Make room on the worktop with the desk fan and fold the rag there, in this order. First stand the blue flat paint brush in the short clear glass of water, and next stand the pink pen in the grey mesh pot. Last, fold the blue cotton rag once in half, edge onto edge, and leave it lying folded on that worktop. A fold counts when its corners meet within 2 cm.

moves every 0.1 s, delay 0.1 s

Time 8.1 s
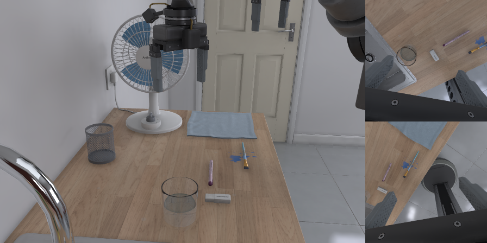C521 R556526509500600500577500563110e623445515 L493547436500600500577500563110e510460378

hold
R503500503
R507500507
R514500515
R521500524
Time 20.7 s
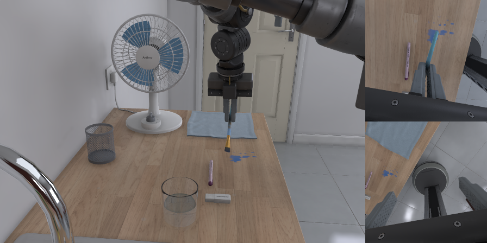C521 R578526533500600500577500563110e643439534 L526580469508598519598496480005e492488412

L479479466516503496500
L479481465516503496500
L478484464516503496500
L478486465516503497500
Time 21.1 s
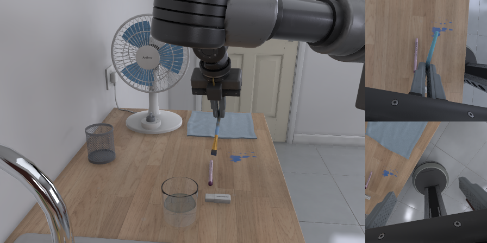C521 R578526533500600500577500563110e643439534 L516571454514590541597496475005e497501370

L478488465516503496500
L478489465516503496500
L478492464516503496500e540536463
L478494464515503496500e534519471
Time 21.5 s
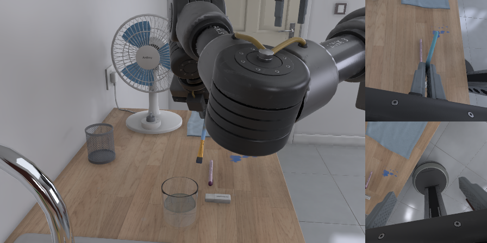C521 R578526533500600500577500563110e643439534 L507566439521577560595498469005e514523344

L480497468513502497500e527507478
L482498473512502497500e519502485
L487499480509502498500e512500491
L492500488505501499500
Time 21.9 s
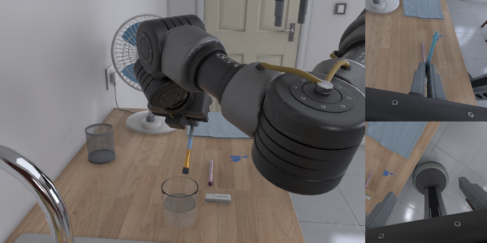C521 R578526533500600500577500563110e643439534 L499565426527562573594500465005e526529334

L496500495
L499500499
hold
hold
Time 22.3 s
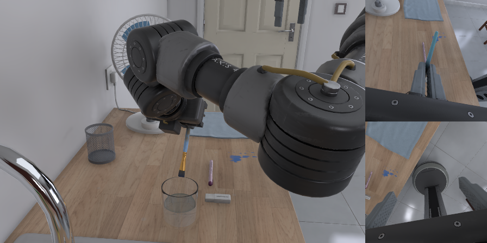C521 R578526533500600500577500563110e643439534 L498565424528560575594500465005e528529333

L500507498
L499516496
L497526494
L496534492
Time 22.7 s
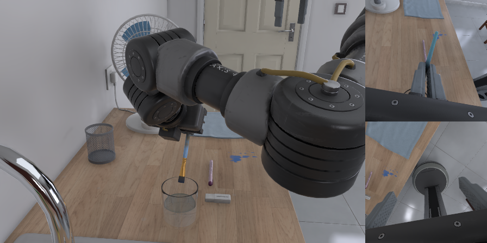C521 R578526533500600500577500563110e643439534 L498569423528560575594500465005e528529332

L497538490e502504499
L497537490e501505500
L497530492e500504501
L498522495
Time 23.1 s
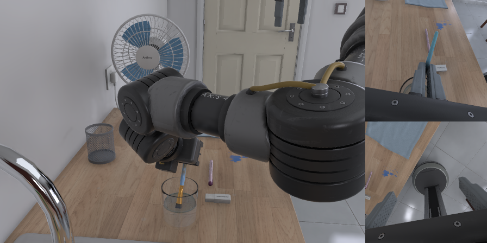C521 R578526533500600500577500563110e643439534 L496585419528560575594500465005e529530332

L499513497
L500507498500500500500
hold
L500500500500500500521
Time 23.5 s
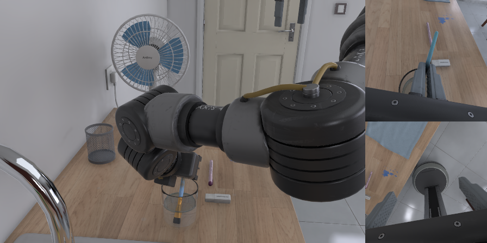C521 R578526533500600500577500563110e643439534 L495590418528560575594500465005e528530333

hold
hold
hold
L501500500
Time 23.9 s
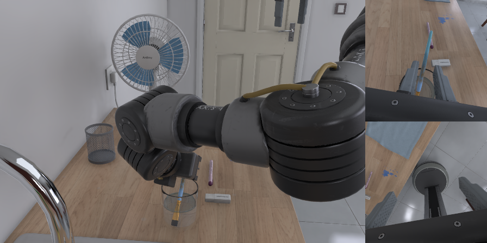C521 R578526533500600500577500563110e643439534 L495590418528560575594500465026e528530333

hold
hold
hold
L499496498
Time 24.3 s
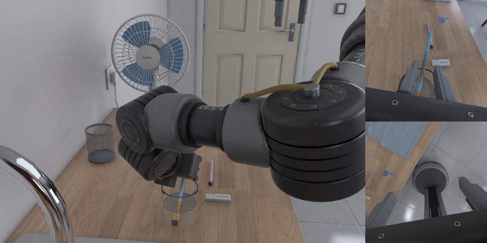C521 R578526533500600500577500563110e643439534 L496590418528560575594500465026e528530333

L498491496500500500504
L498484494499500500500
L498479495498500500509
L501476503495499501500
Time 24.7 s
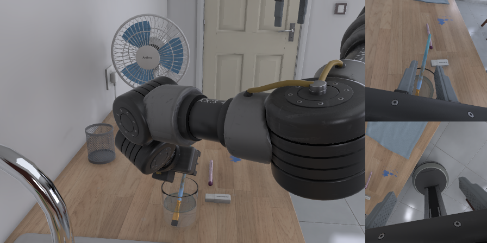C521 R578526533500600500577500563110e643439534 L495585416528561574594500465035e529529332

L504475514491497502500
L509478527487496503500e488496508
L513483538485496504500e475491517
L514489544483496504500e466483526
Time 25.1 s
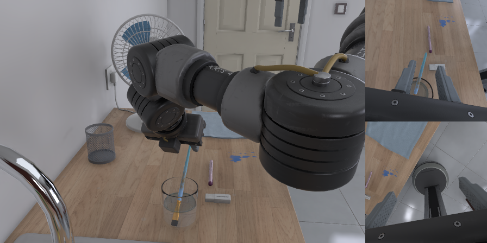C521 R578526533500600500577500563110e643439534 L497576424523572566595498469035e527527333

L514495544482495504503
L515502543482495504500
L515508543483495504500
L515514543483495503500
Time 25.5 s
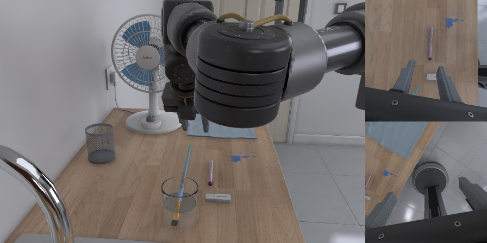C521 R578526533500600500577500563110e643439534 L503575442514588546597497476038e510517347

L515519542483495503500
L514525540484495504500e467471588
L513528538485496504500e476480590
L513531536485496503500e484490591
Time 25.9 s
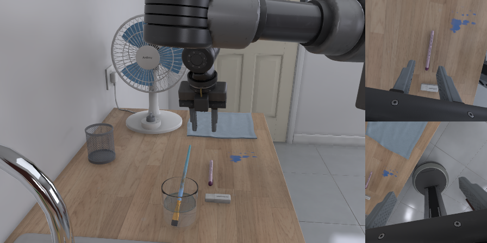C521 R578526533500600500577500563110e643439534 L509584459506597524599498484038e493503380

L513535533486496503500e492501586
L511537529488496503500e499510577
L509537524490497503500e503515563
L506533517494498502500e505518544
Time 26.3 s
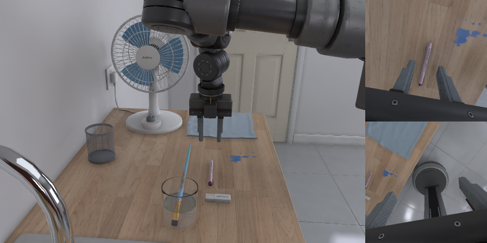C521 R578526533500600500577500563110e643439534 L514599472501600505600499490038e489503416

L504530510497499501500e504518527
L501521503
L500513500500500500500
hold
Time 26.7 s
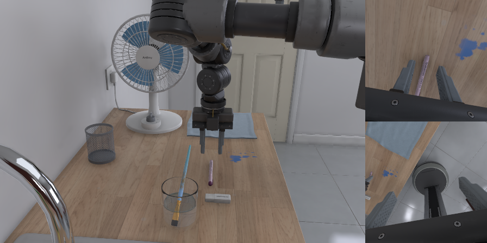C521 R578526533500600500577500563110e643439534 L515610476500600500600500492038e491509430

hold
hold
L501500500
L500501500500500500496
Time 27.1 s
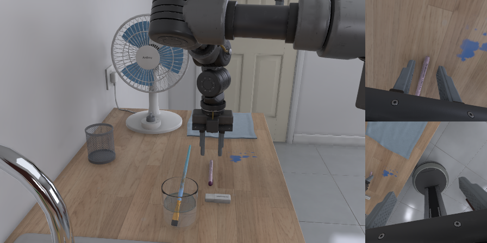C521 R578526533500600500577500563110e643439534 L515611476500600500600500492038e491511430

L500508500
L500514500500500500492
L500516500
L500514500
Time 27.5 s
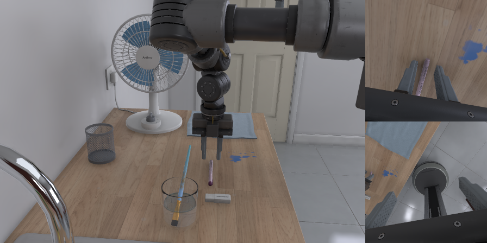C521 R578526533500600500577500563110e643439534 L515615476500600500600500492030e491513430

L501511500
L501507499
hold
L500500500500500500497
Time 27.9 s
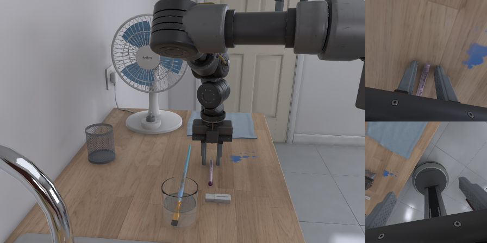C521 R578526533500600500577500563110e643439534 L515619476500600500600500492030e491516431

hold
L500500500500500500470
L500500500
hold
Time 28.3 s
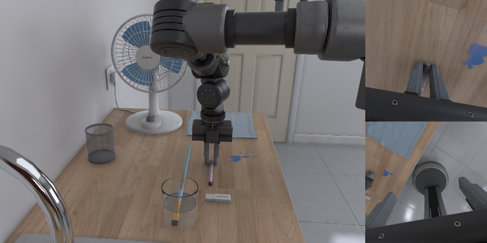C521 R578526533500600500577500563110e643439534 L515619476500600500600500492009e491516431

hold
hold
L500499500
L500495500
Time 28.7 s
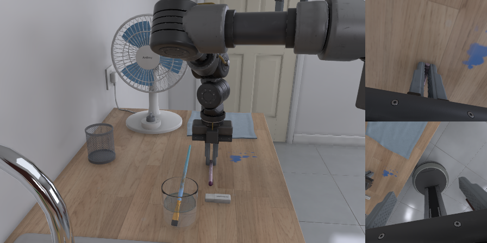C521 R578526533500600500577500563110e643439534 L515619476500600500600500492008e491516431

L500489500
L500481500
L501476500e500482498
L501478500
